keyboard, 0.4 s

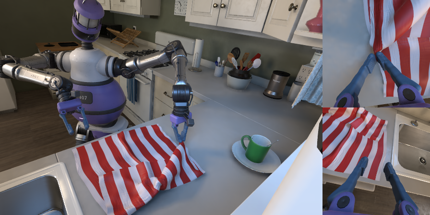R -302 447 586, 50 62 -61, -77 0 -63, 42. L 122 500 622, 10 98 -15, -82 0 -57, 2. Camera 1471, 3 49 87, 100 -7 0

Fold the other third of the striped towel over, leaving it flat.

L> f18 w1 z3
